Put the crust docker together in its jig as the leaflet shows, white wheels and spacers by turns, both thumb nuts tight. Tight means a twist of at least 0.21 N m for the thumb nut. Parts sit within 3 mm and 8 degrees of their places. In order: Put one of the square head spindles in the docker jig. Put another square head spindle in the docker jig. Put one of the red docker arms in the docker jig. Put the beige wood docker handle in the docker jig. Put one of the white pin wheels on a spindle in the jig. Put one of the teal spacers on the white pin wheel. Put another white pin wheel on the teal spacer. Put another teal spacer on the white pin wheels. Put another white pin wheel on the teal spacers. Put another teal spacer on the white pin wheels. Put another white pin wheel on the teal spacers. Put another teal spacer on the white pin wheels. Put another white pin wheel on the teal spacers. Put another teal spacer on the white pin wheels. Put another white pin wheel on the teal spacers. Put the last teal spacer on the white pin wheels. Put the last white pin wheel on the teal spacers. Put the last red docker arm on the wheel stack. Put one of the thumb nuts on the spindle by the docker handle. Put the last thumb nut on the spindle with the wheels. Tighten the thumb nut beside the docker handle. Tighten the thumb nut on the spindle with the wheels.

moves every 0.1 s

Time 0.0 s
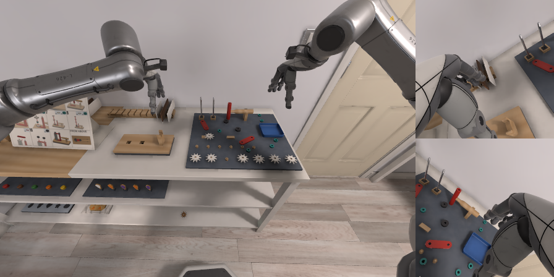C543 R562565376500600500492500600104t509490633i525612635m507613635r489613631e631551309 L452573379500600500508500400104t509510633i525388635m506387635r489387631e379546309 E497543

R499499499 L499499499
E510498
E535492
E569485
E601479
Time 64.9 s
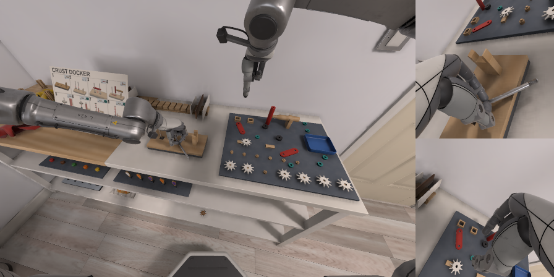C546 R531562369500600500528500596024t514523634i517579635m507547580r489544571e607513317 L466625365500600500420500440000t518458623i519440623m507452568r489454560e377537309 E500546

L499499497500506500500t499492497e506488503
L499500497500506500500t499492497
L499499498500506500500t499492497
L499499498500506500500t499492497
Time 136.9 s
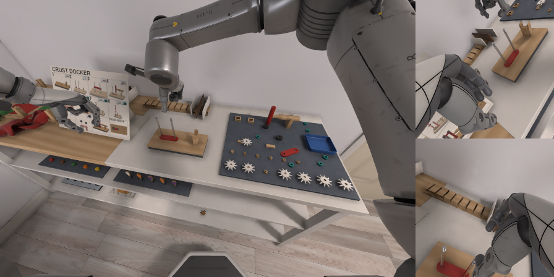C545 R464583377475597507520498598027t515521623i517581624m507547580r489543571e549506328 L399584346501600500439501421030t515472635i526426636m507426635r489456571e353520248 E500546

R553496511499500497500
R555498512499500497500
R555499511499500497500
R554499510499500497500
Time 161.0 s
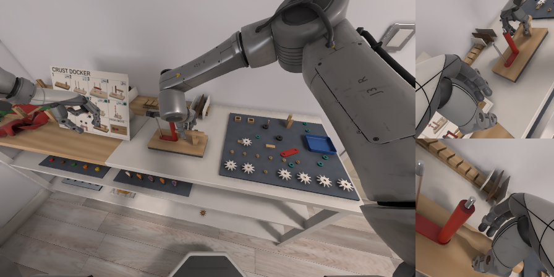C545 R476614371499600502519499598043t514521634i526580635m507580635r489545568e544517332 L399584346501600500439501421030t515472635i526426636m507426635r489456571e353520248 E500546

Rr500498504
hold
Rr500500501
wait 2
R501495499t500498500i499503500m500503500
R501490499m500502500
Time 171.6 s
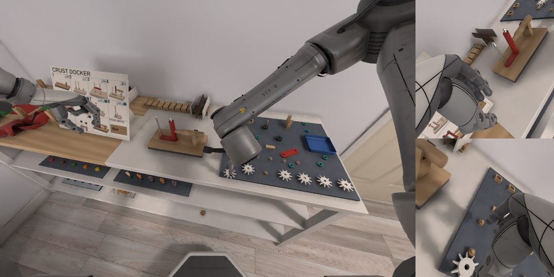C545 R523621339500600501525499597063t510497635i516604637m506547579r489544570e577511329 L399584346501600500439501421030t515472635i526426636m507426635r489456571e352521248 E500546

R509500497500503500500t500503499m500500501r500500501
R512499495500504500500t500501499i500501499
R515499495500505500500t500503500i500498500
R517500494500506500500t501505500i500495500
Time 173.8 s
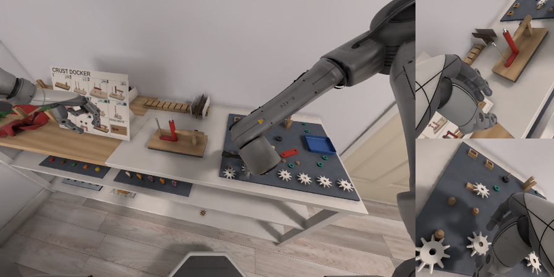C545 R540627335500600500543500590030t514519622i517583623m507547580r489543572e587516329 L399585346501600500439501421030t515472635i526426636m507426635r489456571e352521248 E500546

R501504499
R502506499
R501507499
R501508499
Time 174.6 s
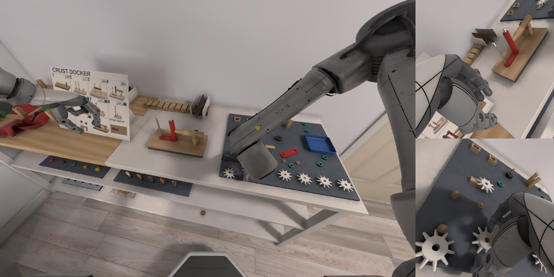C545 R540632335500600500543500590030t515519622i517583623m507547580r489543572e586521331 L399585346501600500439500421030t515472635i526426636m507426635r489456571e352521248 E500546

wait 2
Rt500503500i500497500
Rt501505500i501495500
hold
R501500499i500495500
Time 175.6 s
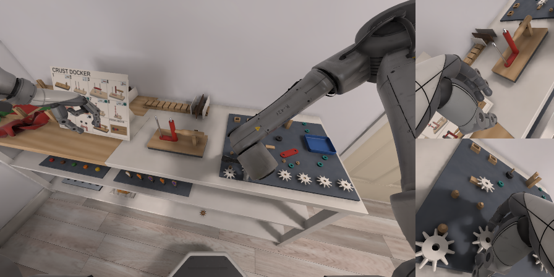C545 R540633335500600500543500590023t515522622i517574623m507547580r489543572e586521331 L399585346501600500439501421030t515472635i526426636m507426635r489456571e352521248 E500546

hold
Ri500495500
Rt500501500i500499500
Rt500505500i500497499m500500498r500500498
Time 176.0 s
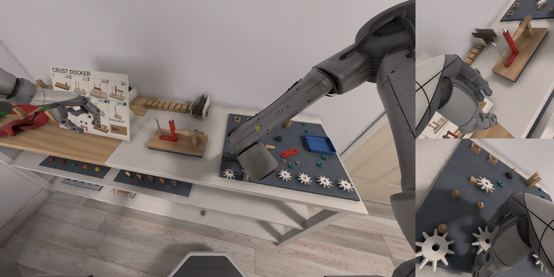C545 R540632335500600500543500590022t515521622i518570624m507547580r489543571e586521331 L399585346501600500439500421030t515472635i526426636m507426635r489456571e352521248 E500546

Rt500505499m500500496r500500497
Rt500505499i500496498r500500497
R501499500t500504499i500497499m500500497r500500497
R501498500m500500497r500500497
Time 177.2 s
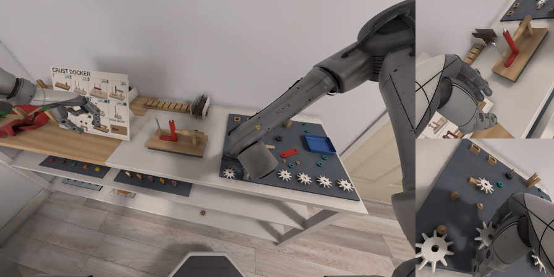C545 R540632335500600500543500590012t516528622i519565623m507547573r489544565e586520330 L399585346501600500439500421030t515472635i526426636m507426635r489456571e352521248 E500546

hold
R501498499
R501496499t500502500i500498500
R500495499
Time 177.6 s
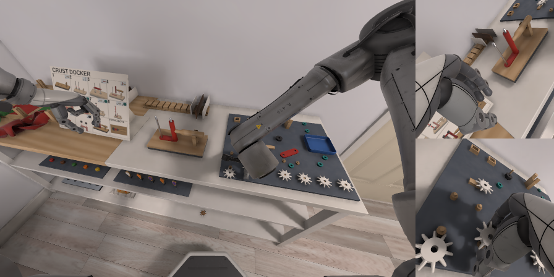C545 R540631335500600500543500590011t516528622i519564623m507547573r489544565e586520330 L399585346501600500439500421030t515472635i526426636m507426635r489456571e352521248 E500546

R500494499
R501493499t500502500i500498500
R501493499
R501493499t500502500
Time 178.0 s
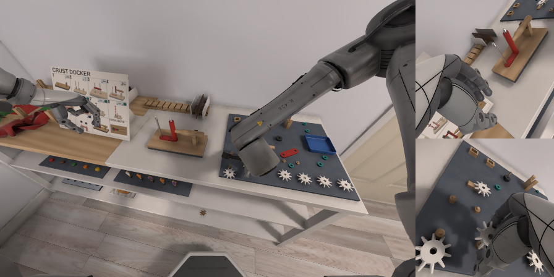C545 R540628335500600500543500590010t516529622i519563623m507547573r489544565e587518329 L399585346501600500439501421030t515472635i526426636m507426635r489456571e352521248 E500546

R501493499t500503499i500498499e499492497
R501493499
R501494499
R501495499
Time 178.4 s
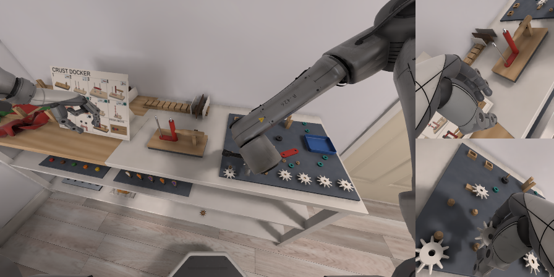C545 R540626335500600500543500590009t516530622i519563623m507547573r489544565e587515328 L399584346501600500439501421030t515472635i526426636m507426635r489456571e352521248 E500546

hold
hold
hold
hold
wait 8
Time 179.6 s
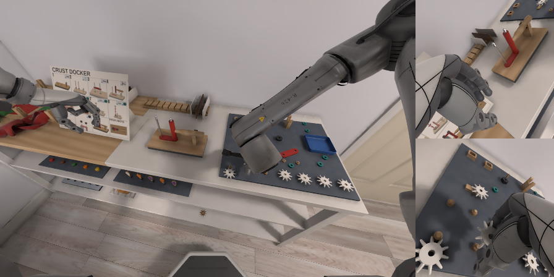C545 R540625335500600500543500590009t516530621i519563623m507547573r489544565e587514328 L399584346501600500439501421030t515472635i526426636m507426635r489456571e352521248 E500546

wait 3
Rt500502500i500498500
hold
hold
Rt500502500i500498499
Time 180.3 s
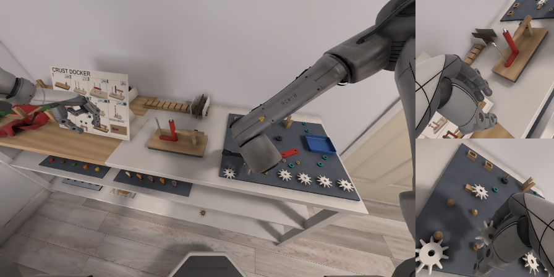C545 R540625335500600500543500590008t516531622i519562623m507547573r489544565e587514328 L399584346501600500439501421030t515472635i526426636m507426635r489456571e352521248 E500546

hold
hold
hold
hold
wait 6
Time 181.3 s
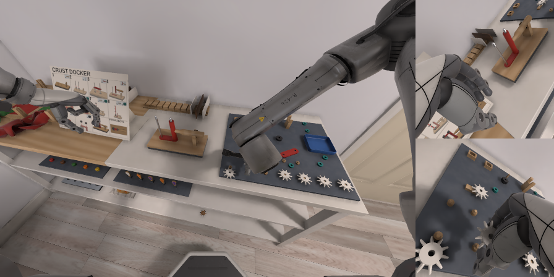C545 R540625335500600500543500590008t516531622i519562623m507547573r489544565e587514328 L399584346501600500439501421030t515472635i526426636m507426635r489456571e352521248 E500546

R502497500
R504495502
R506493504
R508492505
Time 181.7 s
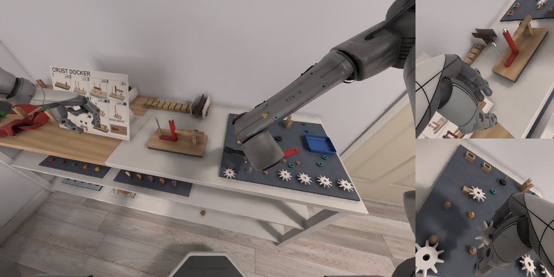C545 R542623336500600500543500590008t516531622i519562623m507547573r489544565e589513326 L399584346501600500439501421030t515472635i526426636m507426635r489456571e352521248 E500546

R509493506500502500500
R509495506500504500500
R508497506500508500500
R507498506500510500500
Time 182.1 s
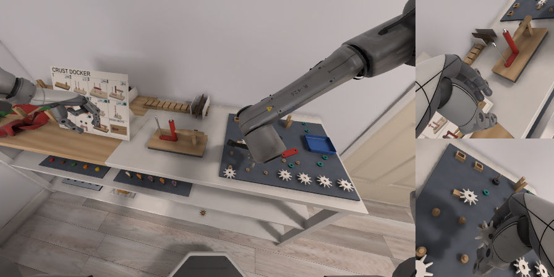C545 R545622339500600500550500586008t516531622i519562623m507547573r489544565e592511324 L399584346501600500439501421030t515472635i526426636m507426635r489456571e352521248 E500546

R508499506500512500500
R510500508500513500500
R511500510500514500500
R512499510501514500500
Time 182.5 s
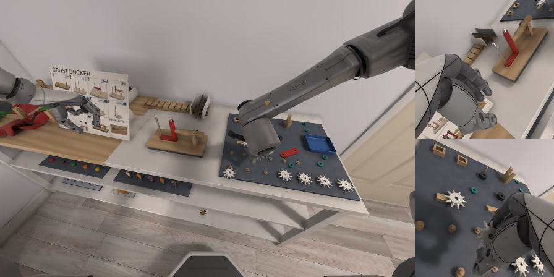C545 R548622343500600500564500577008t516531622i519562623m507547573r489544565e594512324 L399584346501600500439501421030t515472635i526426636m507426635r489456571e352521248 E500546

R511499510501514500500
R511500510500514500500
R511500510500514500500
R511500509500514500500t500503500i500498500
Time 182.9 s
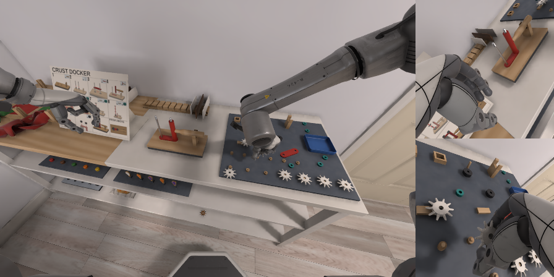C545 R553622348500600500580500560008t516531622i519561623m507547573r489544565e595514324 L399584346501600500439501421030t515472635i526426636m507426635r489456571e352521248 E500546

R511500509500514500500t500503499e500503501
R512499510500514500500t500503499i500497499m500500499
R511499510500513500500t500504499r500501499
R511500510500513500500
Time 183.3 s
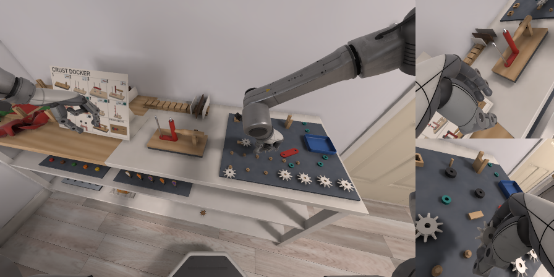C545 R557622352500600500590500543007t517531622i519561623m507547573r489545565e596515324 L399584346501600500439501421030t515472635i526426636m507426635r489456571e352521248 E500546

R511500509501514500500
R512500509501514499500
R512500510500514499500
R511500510500514500500
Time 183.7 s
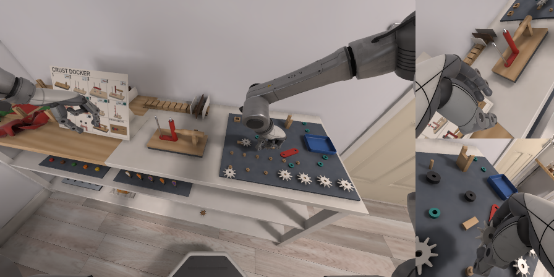C545 R562622357501600500597499524006t517532622i519561623m507547572r489545564e597517325 L399584346501600500439501421030t515472635i526426636m507426635r489456571e352521248 E500546

R511499510500514500500
R511500510500513500500
R511500510500513500500
R511500509501514500500
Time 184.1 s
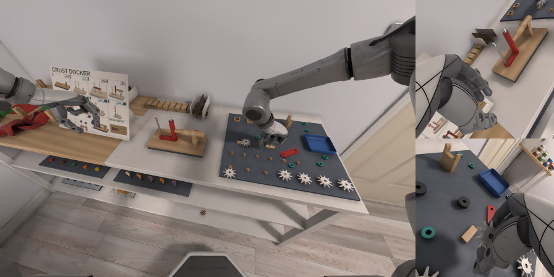C545 R566622361501600499600499504006t517532622i519561623m507547572r489545564e598520325 L399584346501600500439501421030t515472635i526426636m507426635r489456571e352521248 E500546

R510500508501513500500
R508501506500512500500
R506500504500510500500
R504501503500509500500
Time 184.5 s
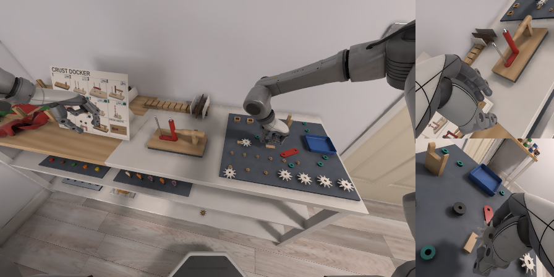C545 R569622364501600500599499487006t517532622i519561623m507547572r489545564e599523326 L398584346501600500439501421030t515472635i526426636m507426635r489456571e352521248 E500546

R505504504501506500500
R507508504501503500500
R506511503
R503511501e496506504
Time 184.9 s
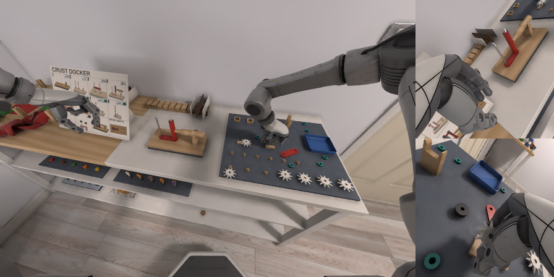C545 R570626366501600500598499483006t517532622i519561623m507547572r489545564e599526327 L398584346501600500439501421030t515472635i526426636m507426635r489456571e352521248 E500546

R501508500
R501505499
hold
hold
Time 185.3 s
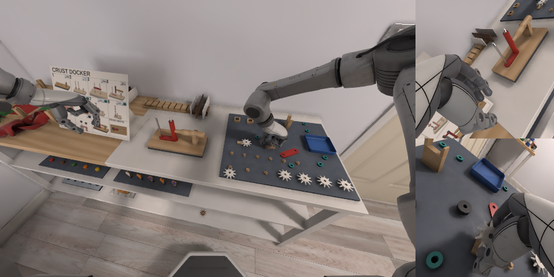C545 R571629366501600500599499483006t517532622i519561623m507547572r489545564e598527328 L398585346501600500439500421030t515472635i526426636m507426635r489456571e352521248 E500546

hold
R500501499
R500502499
R501503499
R501503499
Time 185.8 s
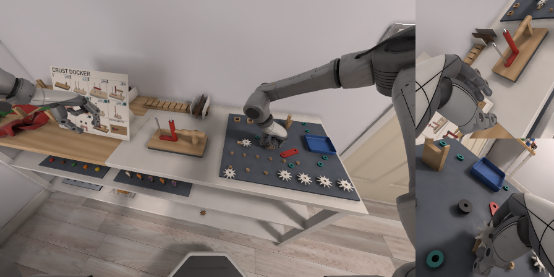C545 R570629366501600500599499483006t517532622i519561623m507547572r489545564e598527328 L398585346501600500439501421030t515472635i526426636m507426635r489456571e352521248 E500546

R501502499
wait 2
Rt500503499i500497499m500500499
Rt500502499i500501500m500500501r500499501
Rt500501500i499506501m500499504r500499505
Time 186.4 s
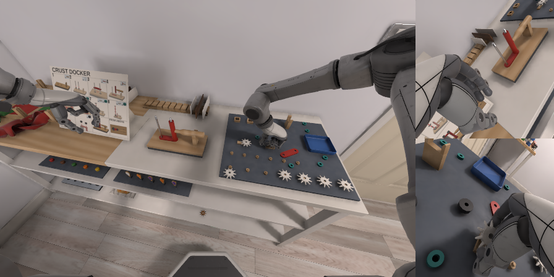C545 R570630366501600500599499483007t517532622i519561623m507547573r489545565e597528328 L398584346501600500439501421030t515472635i526426636m507426635r489456571e352521248 E500546

Rt500499500i499510501m500498505r500498507
Ri499509500m500498505
Ri499506500m500501505
Rt500499500i500502500
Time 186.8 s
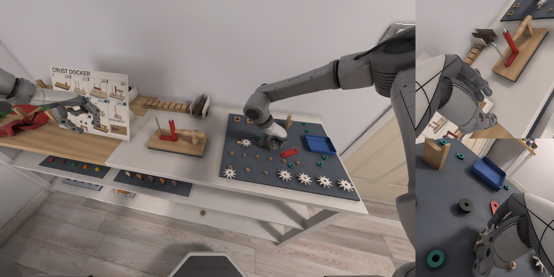C545 R570630366501600500599499483012t516531622i518572623m507546579r489543571e597528328 L398585346501600500439501421030t515472635i526426636m507426635r489456571e352521248 E500546

hold
Ri500499500
hold
hold
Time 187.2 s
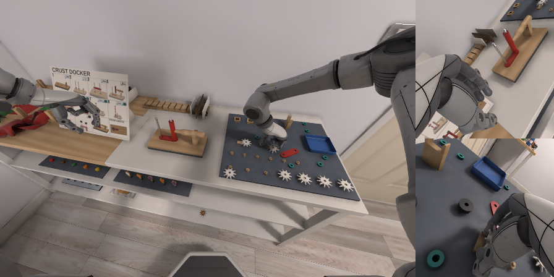C545 R570630366501600500599499483013t516531622i518571624m507547581r489543571e597528328 L398584346501600500439501421030t515472635i526426636m507426635r489456571e352521248 E500546

hold
hold
R501499502
R502499506t500498500i500502500
R502500509t500497500i500503500
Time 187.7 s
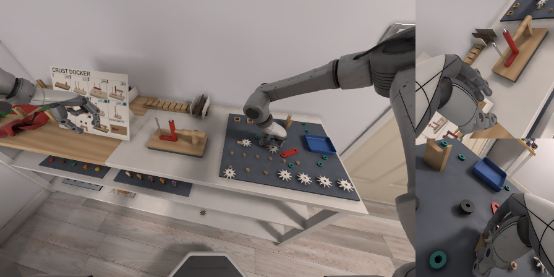C545 R571630367501600500599499483013t516530622i518571624m507547581r489543571e597528328 L398584346501600500439501421030t515472635i526426636m507426635r489456571e352521248 E500546

R502500510t500498500i500502500
R502499510t499496500i499504500
R503498510t500498500i500501500
R502498508t499495500i499504500
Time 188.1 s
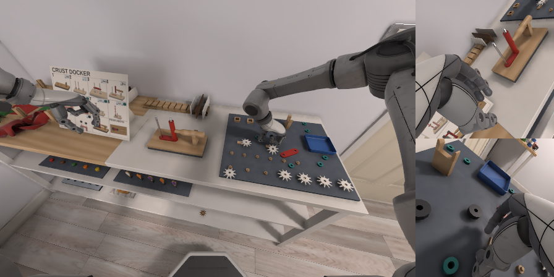C545 R571630372501600500599499483019t516527622i517575624m507547581r489543571e596529329 L398585346501600500439500421030t515472635i526426636m507426635r489456571e352521248 E500546

R502498505t499493500i499506500
R501499502500500500500
hold
hold
